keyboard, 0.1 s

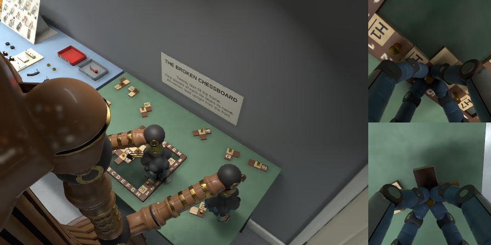R 178 1135 484, 0 100 0, -5 0 -100, 7, tips 0 -13 178, 14 0 179, 0 14 178, -12 0 179. L -85 1166 673, 0 100 0, -77 0 64, 13, tips 0 16 178, 17 1 178, 0 -17 178, -16 1 178. Base. Camera 1202, 2 77 64, 100 -3 0

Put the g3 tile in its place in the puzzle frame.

R> a7 r2 w3 x7 L> r7 w1 z14 ring -1 0 0
